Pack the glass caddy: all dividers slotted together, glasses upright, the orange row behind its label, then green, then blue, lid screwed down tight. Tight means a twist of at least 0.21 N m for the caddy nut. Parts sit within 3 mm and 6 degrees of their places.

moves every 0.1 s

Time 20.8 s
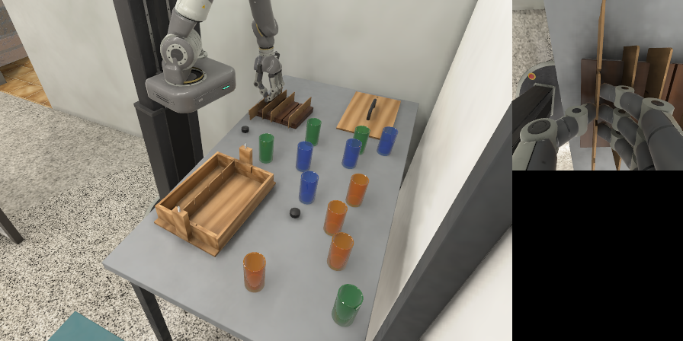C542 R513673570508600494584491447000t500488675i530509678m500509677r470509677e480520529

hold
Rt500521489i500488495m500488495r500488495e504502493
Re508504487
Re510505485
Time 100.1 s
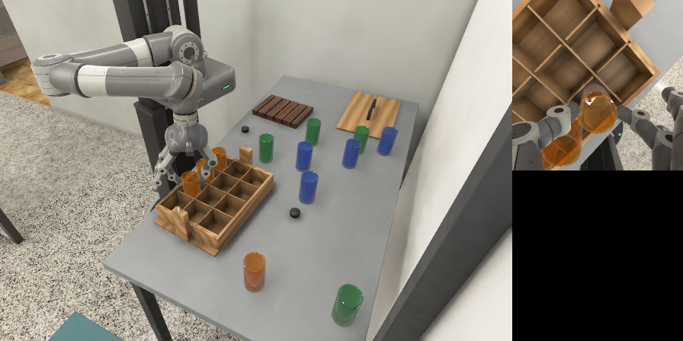C542 R451663426495599487402493480047t500464675i530594677m500534678r470595677e361604466

Rt500490500i500515492m500509500r500514492
Ri500517491r500517491
R500497500t500494500i500517490r500519489
R502486498i500515489r500514490
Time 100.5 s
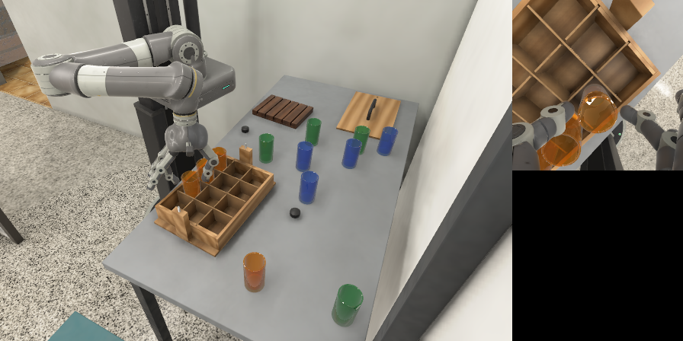C542 R451662426495599487402493480064t500455675i530610668m500542677r470612667e361603466

R505473493i500513490r500511491
R513469479501500501500i500510492r500509492
R522473466502500501500r500508493e529479472
R528480457503500501500i500502498m500501501r500505496e535484468
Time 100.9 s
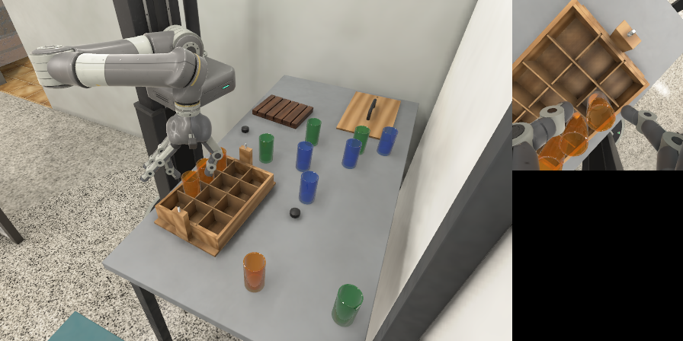C542 R457650418494599488402492480065t500455675i530624658m500543677r470621660e368594458

R528486454r500504496e537486470
R528491454502500500500r500502498e536490473
R529495455e539493474
R530499456501500500500e540495476
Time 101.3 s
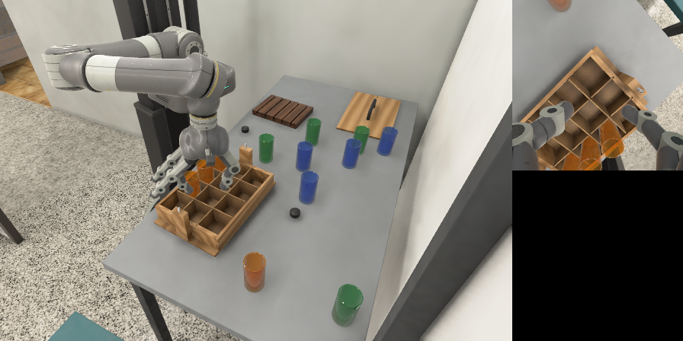C542 R470646398494600492402492479066t500455675i530624657m500544678r470625657e385589446

R529500457501500500500e541497478
R528500458501500500500e542498480
R528499459e544497482
R529503458500500501500e548499484
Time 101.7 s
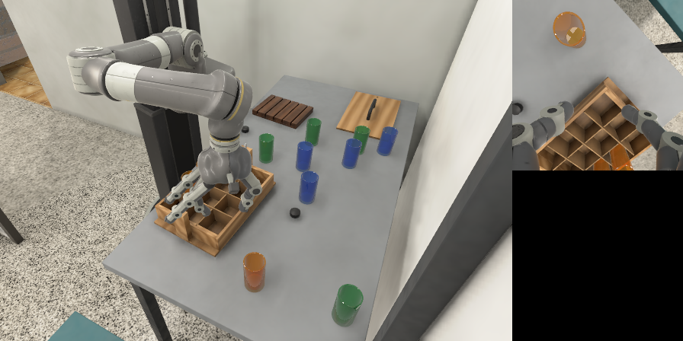C542 R481646381493600496403493479066t500455675i530624657m500544678r470625657e405587437

R529508457501500501500e553504485
R528516458e552510487
R525521463500500500500e548513491
R518520472500499500500e540513494
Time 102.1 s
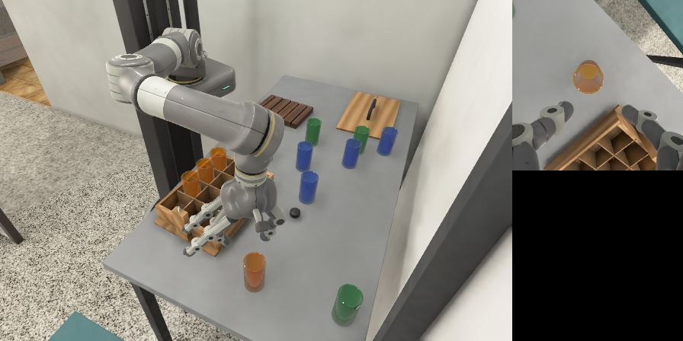C542 R495651362492600499403492479066t500455675i530624657m500544678r470625657e429590431

R511516481
R504509490
hold
hold
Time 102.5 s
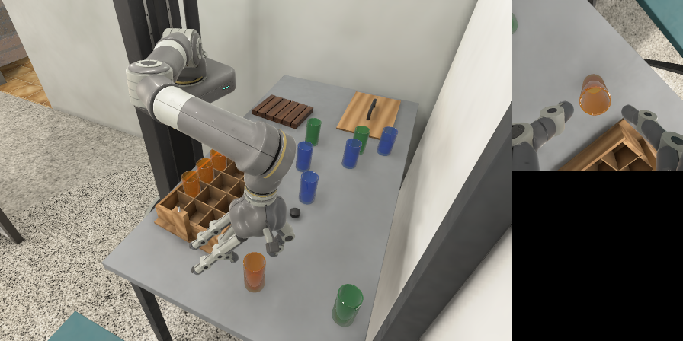C542 R498655356492600499403492478066t500455675i530624657m500544678r470625657e437593430

hold
R501510500
R501519500
R501522500
